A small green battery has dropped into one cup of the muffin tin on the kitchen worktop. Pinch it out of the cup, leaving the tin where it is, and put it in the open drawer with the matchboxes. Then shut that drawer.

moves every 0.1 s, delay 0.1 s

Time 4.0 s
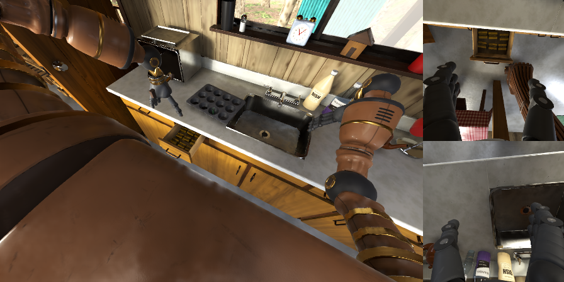C557 R632626346500600500413500549126t500425645i523574647m500574647r477574647e592596275 L448621378500600500587500451126t500576645i523426647m500426647r477426647e400511330

hold
Li500498499r500498499
Li500490495r500490495
Li500486493r500486493
Li500480489r500480489
Li500485491r500485491
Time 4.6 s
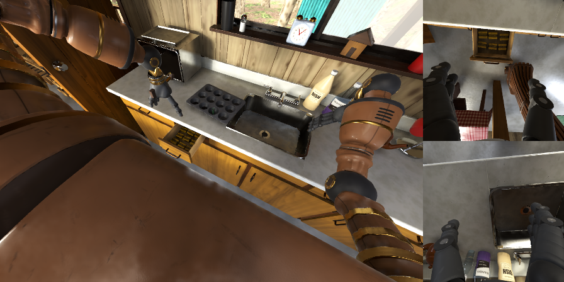C557 R632626346500600500413500549126t500425645i523574647m500574647r477574647e592596275 L448621378500600500587500451126t500576645i523412640m500426647r477412640e400511330

Li500487491r500487491
Li500491493r500491493
hold
Lt500499500i500497497m500501500r500497497
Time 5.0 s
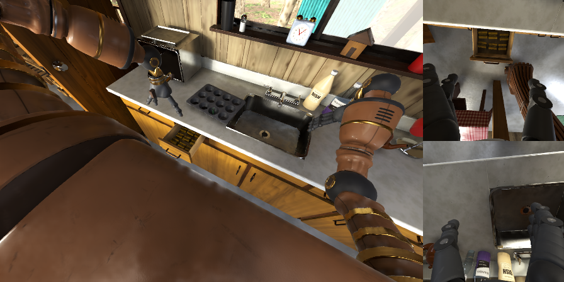C557 R632626346500600500413500549126t500425645i523574647m500574647r477574647e592596275 L448621378500600500587500451126t500576645i523399630m500426647r477399630e400511330

L497499505502501499500t500491500m500509500
L492498514505502497500t500488500m500512500
L487499523509502494500t500489500m500511500
L482500530512503492500t500491499m500511499
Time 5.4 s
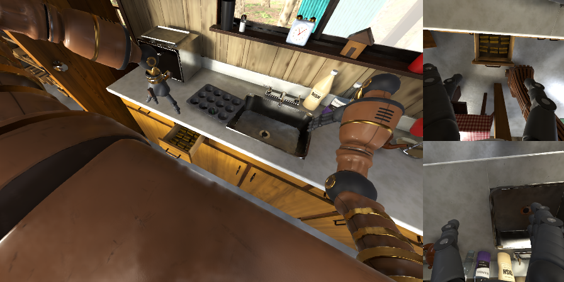C557 R632627346500600500413500549126t500425645i523574647m500574647r477574647e592596275 L444621386507599510586499449108t500564645i523401632m500439647r477401632e392518327

L480503531513503493500t500493500m500511500
L482506530513503494500t500493500m500511500
L489506523510502495500t500494500m500512500
L496503511t500493500m500512500
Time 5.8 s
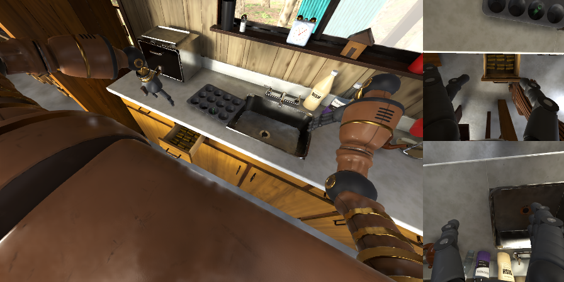C557 R632626346500600500413500549126t500425645i523574647m500574647r477574647e593596275 L438623398516596525584500446087t500557646i523401632m500453647r477401632e380540319

R501500499 L500500503502500500500t500492499m500512500
Lt500492499m500512500
Lt500491500m500512500
Lt500491500m500512500
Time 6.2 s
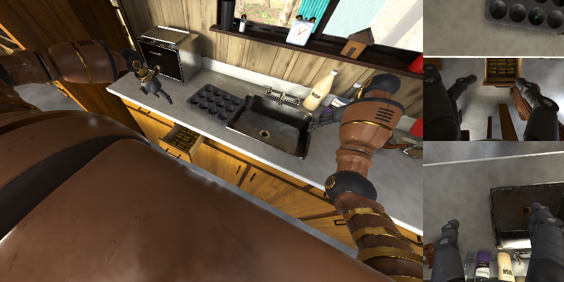C557 R632627346500600500413500549126t500425645i523574647m500574647r477574647e592596275 L438623398516595526584501445067t500549645i523401632m500465647r477401632e379542318

Lt500490500m500512500
Lt500491500m500505500
Lt500489500m500505500
Lt500488500m500503500
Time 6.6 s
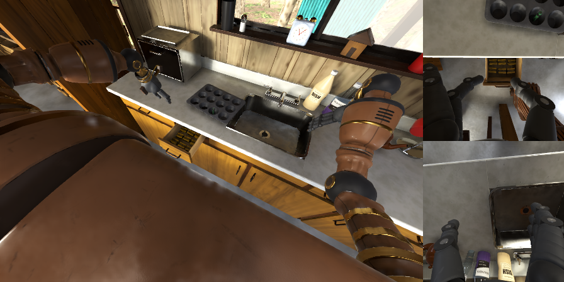C557 R632626346500600500413500549126t500425645i523574647m500574647r477574647e592596275 L438623398516595526584501445047t500539645i523401632m500474647r477401632e379542318

L500500500t500488500
L499501502501500500500t500495500
L498502504502500499500t500495498i500498498m500510497r500498498
L497502505503500499500t500497500i500496497m500501500r500496497
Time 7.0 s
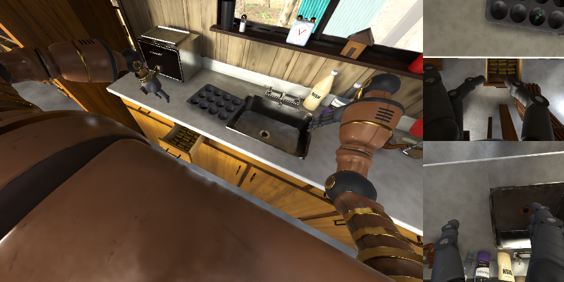C557 R632626346500600500413500549126t500425645i523574647m500574647r477574647e592596275 L438624399516595527584501446034t500530645i523401633m500478646r477401633e379542318

L497503506503500499500t500494499i500497497m500506498r500497497
L497504507503501498500t500487497i500499499m500515495r500499499e497520495
L498505508504501498500t500499500i500498498m500497501r500498498e497527494
L499506509505500498500t500500501m500492502
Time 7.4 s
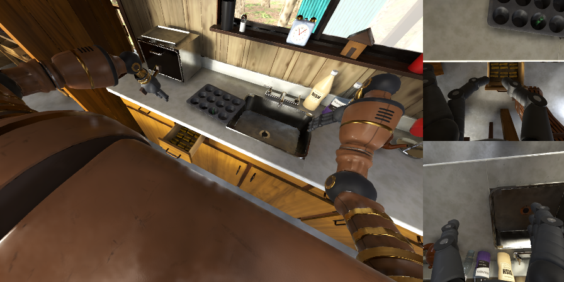C557 R632626346500600500413500549126t500425645i523574647m500574647r477574647e592596275 L437626402519593531583502445015t500521643i523399631m500489643r477399631e377552316

L499508510505500499500
L499509510505500499500
L501510511505500498500
L502511511505501498500
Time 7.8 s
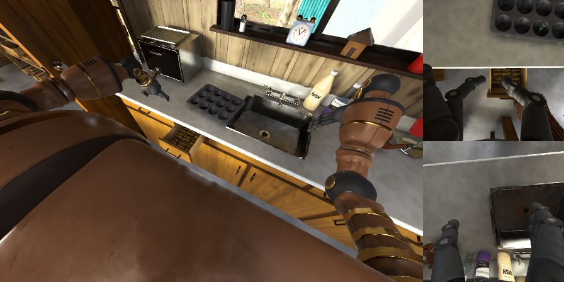C557 R632627346500600500413500549126t500425645i523574647m500574647r477574647e592596275 L437630407521590538583504445029t500525645i523398629m500477646r477398629e378566314

L505513511505501498500
L507514511506500498500
L510514511506500498500
L513515511505501499500
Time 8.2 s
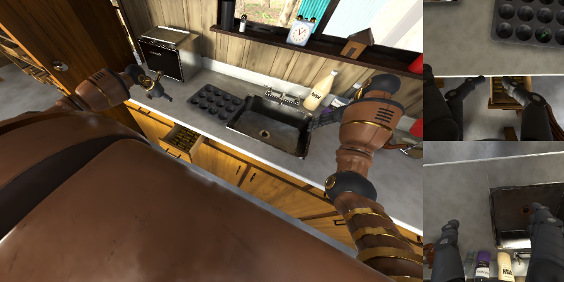C557 R632627346500600500413500549126t500425645i523574647m500574647r477574647e592596275 L440636412525586545583505444030t500525645i523398629m500477646r477398629e382582312

L516516510504501499500
L519516510504500498500
L522515509504501498500
L526514508504501499500
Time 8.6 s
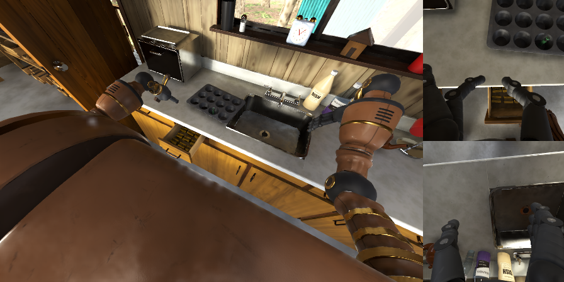C557 R632627346500600500413500549126t500425645i523574647m500574647r477574647e592596275 L448643417527583549582506443030t500525645i523398629m500477646r477398629e393598312

L529514508504501499500
L532512507504502499500
L533511506503502500500
L535509505502502500500
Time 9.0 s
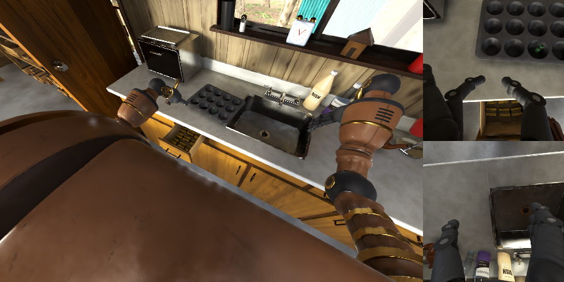C557 R632627346500600500413500549126t500425645i523574647m500574647r477574647e592596275 L462648420530580552581508441030t500525645i523398629m500477646r477398629e408611313

L536508504502502499500
L536506504502502499500
L536504503502503500500
L535502501502503500500
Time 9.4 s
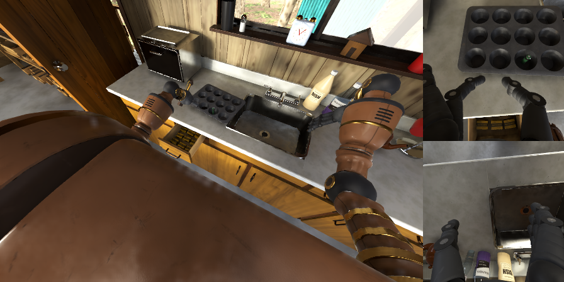C557 R632627346500600500413500549126t500425645i523574647m500574647r477574647e592596275 L480652422533578553578510438030t500525645i523398629m500477646r477398629e424618314

L534501500502502500500
L532500500502502500500
L529499500501503500500
L525499500501503500500
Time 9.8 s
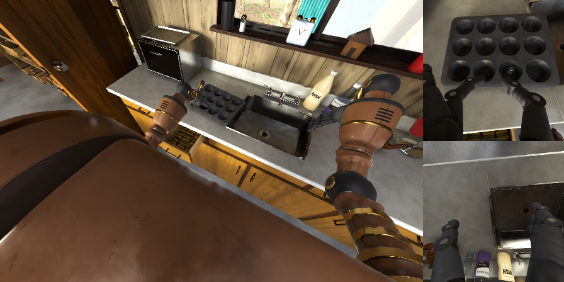C557 R632627346500600500413500549126t500425645i523574647m500574647r477574647e592596275 L493652423535577553575511435030t500525645i523398629m500477646r477398629e436622315

L522498500
L518498499501501500500
L513498499
L508498499500501500500
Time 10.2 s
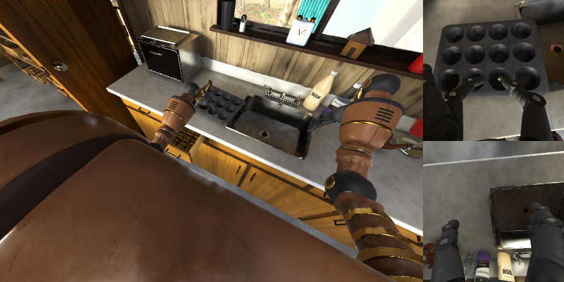C557 R632627346500600500413500549126t500425645i523574647m500574647r477574647e592596275 L500651422535577554574512434030t500525645i523398629m500477646r477398629e444623315

L505499499
hold
hold
hold
hold
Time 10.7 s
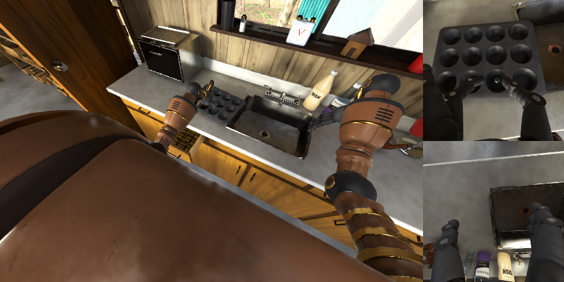C557 R632627346500600500413500549126t500425645i523574647m500574647r477574647e592596275 L502651422536577553574512434030t500525645i523398629m500477646r477398629e445623315

hold
L499499499
hold
L500499499
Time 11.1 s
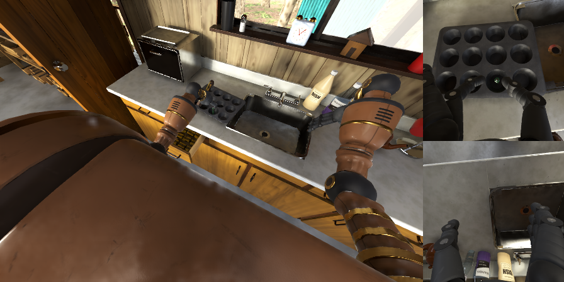C557 R632627346500600500413500549126t500425645i523574647m500574647r477574647e592596275 L501651422536577553574512434030t500525645i523398629m500477646r477398629e445623315

hold
hold
L502507500
L503516501
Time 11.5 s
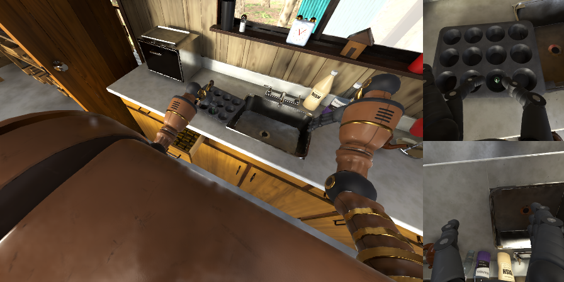C557 R632627346500600500413500549126t500425645i523574647m500574647r477574647e592596275 L502651422536577554574512434030t500525645i523398629m500477646r477398629e445623315

L504522501
L505525501
L504524501
L502521500
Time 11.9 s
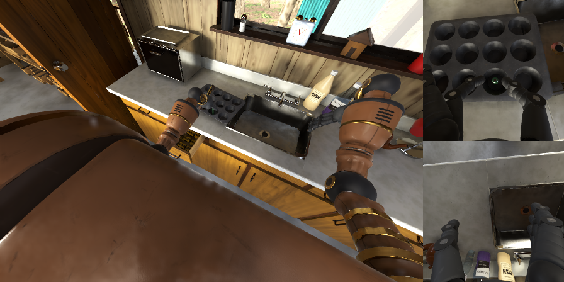C557 R632627346500600500413500549126t500425645i523574647m500574647r477574647e592596275 L504663423536577553574512434030t500525645i523398629m500477646r477398629e448624313

L500516500500499500500
L500511499
L500505499
hold
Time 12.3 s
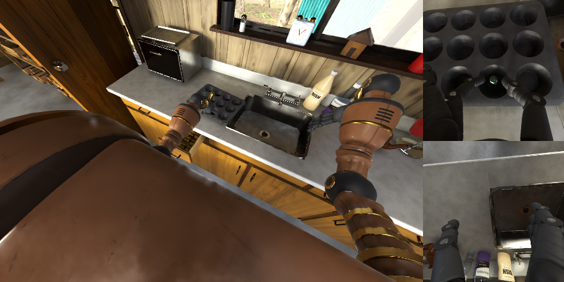C557 R632627346500600500413500549126t500425645i523574647m500574647r477574647e592596275 L504668423535577553574512434030t500524645i523398629m500477646r477398629e449625313

hold
Lt500495500m500504500
hold
Lt500495500m500504500
Lt500495500m500504500
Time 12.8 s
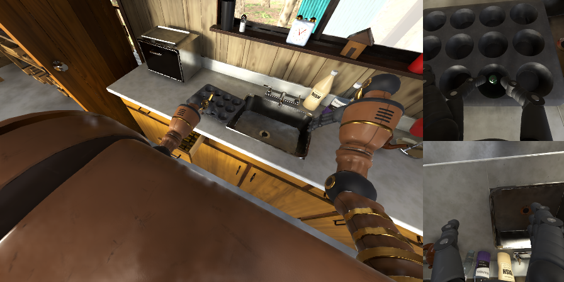C557 R632627346500600500413500549126t500425645i523574647m500574647r477574647e592596275 L504668423535577553574512434023t500521645i523398629m500480646r477398629e449625313

Lt500495500m500504500
Lt500495500m500504500
Lt500495500m500504500
Lt500495500m500504500
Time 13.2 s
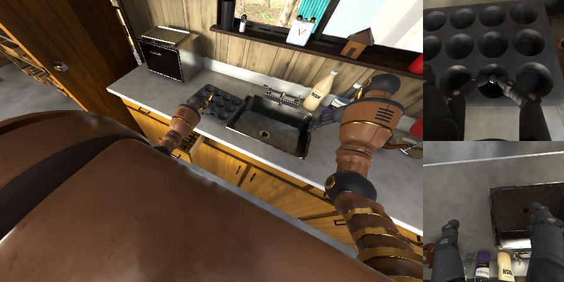C557 R632627346500600500413500549126t500425645i523574647m500574647r477574647e592596275 L504668423535577553574512434014t500516645i523398629m500484646r477398629e449625313

Lt500497500m500501500
Lt500495498i500502501m500508497r500502501
Lt500490495i500506505m500517492r500506505
Lt500485492i500506505m500524488r500506505
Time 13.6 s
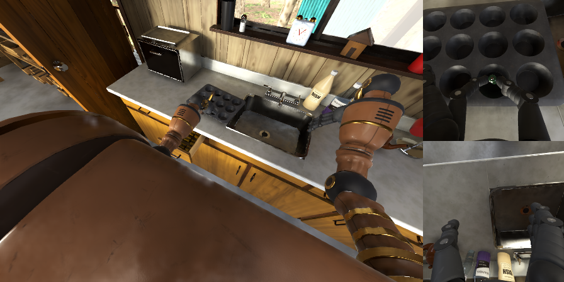C557 R632627346500600500413500549126t500425645i523574647m500574647r477574647e592596275 L504668423535577553574512434010t500513645i523399630m500486646r477399630e449625313

L500496500t500486493i500506505r500506505
L500491500t500486493i500506505r500506505
L499485500t500486494i500507505r500507505
L499480499i500507504r500507504
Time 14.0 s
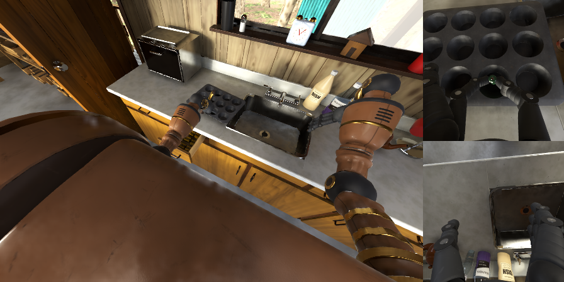C557 R632627346500600500413500549126t500425645i523574647m500574647r477574647e592596275 L504665423535577554574512434008t500512644i523406636m500487646r477406636e449624313

L496477497i500507504r500507504
L492476494i500507504r500507504
L490478492i500507504r500507504
L491481493i500507504r500507504
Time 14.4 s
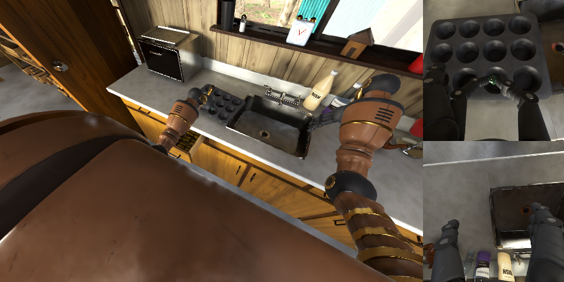C557 R632627346500600500413500549126t500425645i523574647m500574647r477574647e592596275 L501656421535577554575512434008t500512644i523414641m500487646r477414641e444624313

L493488496i500507503r500507503
L498495498
hold
hold
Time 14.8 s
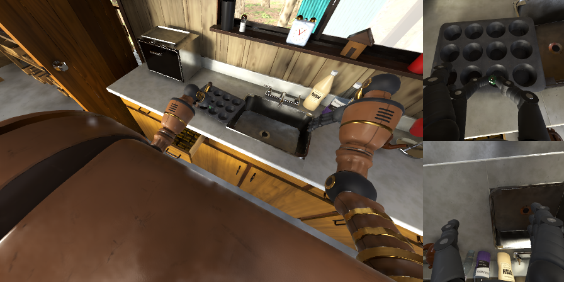C557 R632627346500600500413500549126t500425645i523574647m500574647r477574647e593596275 L499652419535577554574512434008t500512644i523422645m500487646r477422645e442624313

L500499500
hold
L498499499
L492501494500498500500
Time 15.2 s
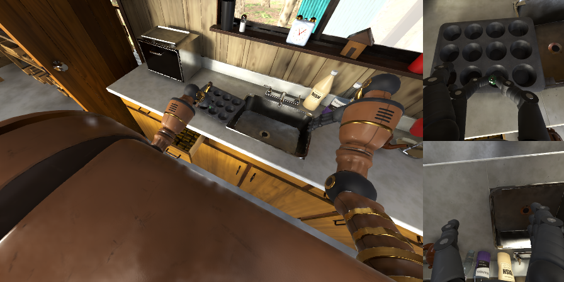C557 R632627346500600500413500549126t500425645i523574647m500574647r477574647e592596275 L499651419535577553574512434008t500512644i523423645m500487646r477423645e442624313

L484504487500495501500
L475507481499493501500
L469508477499492501500
L462509473499491501500
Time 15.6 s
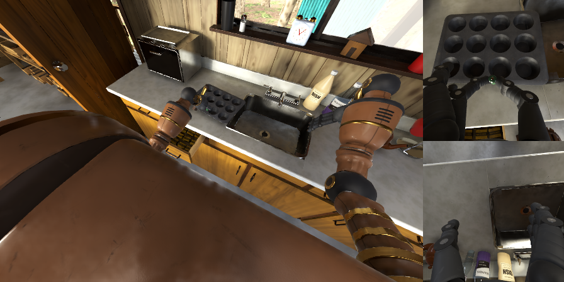C557 R632627346500600500413500549126t500425645i523574647m500574647r477574647e592596275 L491654413530578555579512440008t500512644i523423645m500487646r477423645e431626306

L459511470499491501500
R500499500 L458512469498493500500
L459511469498494500500
L463509473498495500500
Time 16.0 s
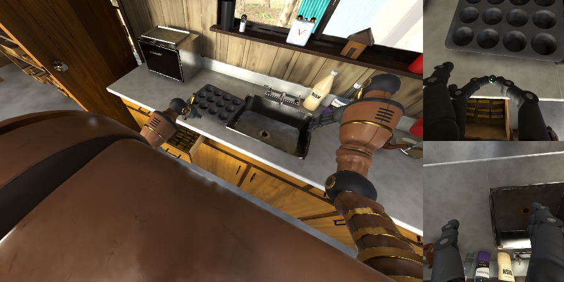C557 R632627346500600500413500549126t500425645i523574647m500574647r477574647e592596275 L473659400522579557586512450008t500512644i523423645m500487646r477423645e409621295

L469508477498497500500
L476507482498499500500
L482505487498499500500
L490502494
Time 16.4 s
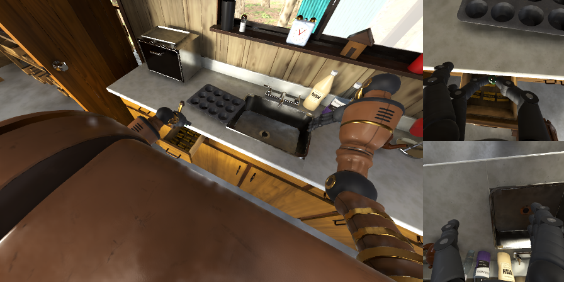C557 R632626346500600500413500549126t500425645i523574647m500574647r477574647e593596275 L460662391520580556588510454008t500512644i523423645m500487646r477423645e394612291

hold
hold
hold
hold
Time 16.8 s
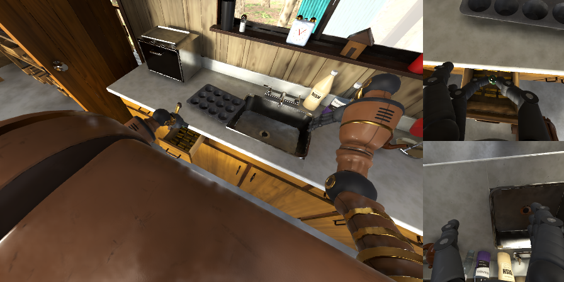C557 R632627346500600500413500549126t500425645i523574647m500574647r477574647e592596275 L459662390520581555588510454008t500512644i523423645m500487646r477423645e393611291

L500509500
L500518501
L501526501
L502531502
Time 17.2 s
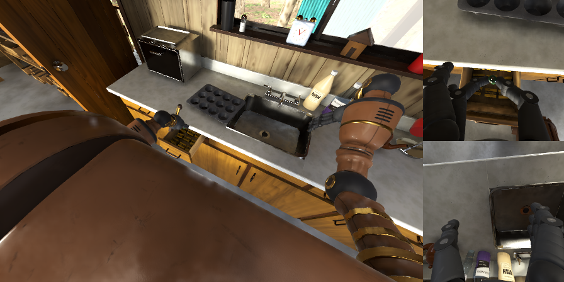C557 R632626346500600500413500549126t500425645i523574647m500574647r477574647e593596275 L459668390520581555588510454008t500512644i523423645m500487646r477423645e398616289

L501535502501500500500
L501536502
L501532501
L501528501
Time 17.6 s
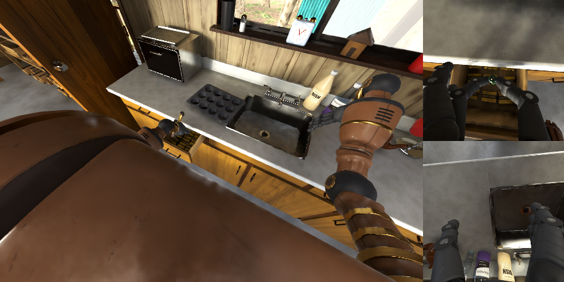C557 R632627346500600500413500549126t500425645i523574647m500574647r477574647e592596275 L459683392520580556588510454008t500512644i523423645m500487646r477423645e407623285

L500525501
L500522500
L500520499
L500518499
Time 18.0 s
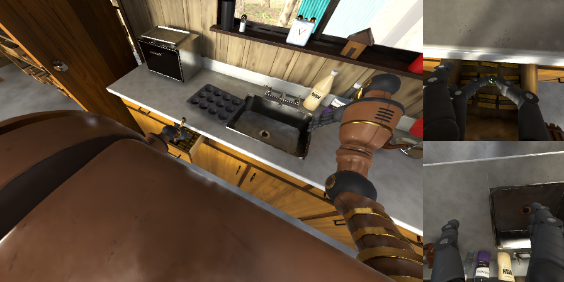C557 R632627346500600500413500549126t500425645i523574647m500574647r477574647e592596275 L460694392520580556588510454008t500512644i523423645m500487646r477423645e412626284

L500516500
L499514500
L500512500
L500510499
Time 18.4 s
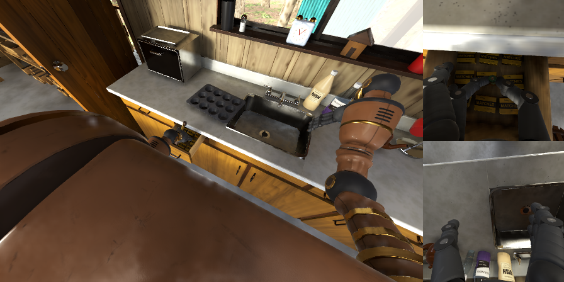C557 R632627346500600500413500549126t500425645i523574647m500574647r477574647e592596275 L459702392520580556588510454008t500512644i523423645m500487646r477423645e416628284

L500505499
hold
hold
L500500500t500490496m500518493
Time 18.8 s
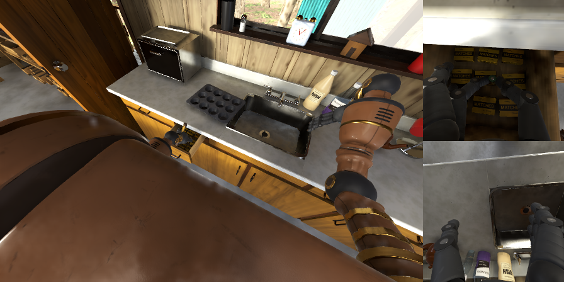C557 R632627346500600500413500549126t500425645i523574647m500574647r477574647e592596275 L460704392520580556588510454008t500512644i523423645m500487646r477423645e417629284

Lt500496499m500506498
Lt500501500m500499500
Lt500502500m500498500
Lt500503500m500497500
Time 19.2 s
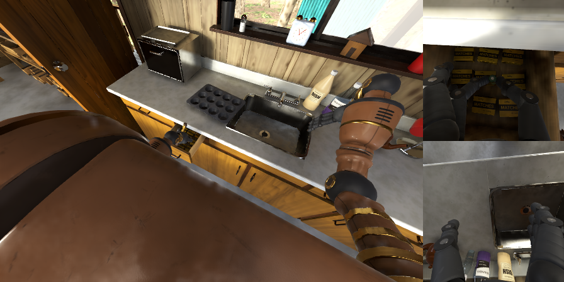C557 R632627346500600500413500549126t500425645i523574647m500574647r477574647e592596275 L460703392520580556588510454011t500513645i523423645m500485646r477423645e417629284

Lt500504500m500497500
Lt500508500i500489494m500494500r500489494
Li500483491m500497500r500483491
Lm500498500
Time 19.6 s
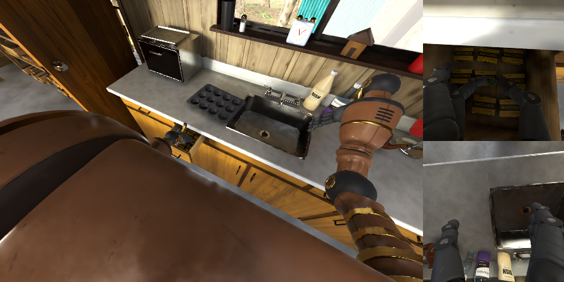C557 R632627346500600500413500549126t500425645i523574647m500574647r477574647e592596275 L460704392520580556588510454021t500518645i523418642m500480646r477418642e417629284

Li500486490r500486490
L500498500i500490492r500490492
L500492500
L499485500
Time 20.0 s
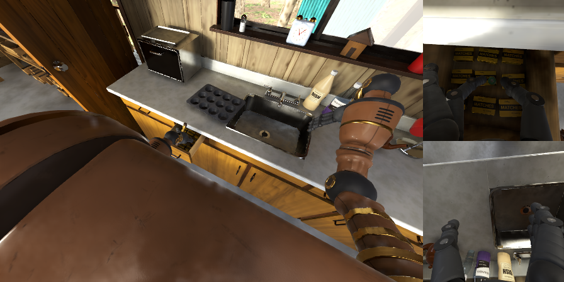C557 R632627346500600500413500549126t500425645i523574647m500574647r477574647e592596275 L460703392520580556588510454025t500522645i523401632m500480646r477401632e416628284

L499479499i500498498r500498498
L500476499
L500474500
L500476500
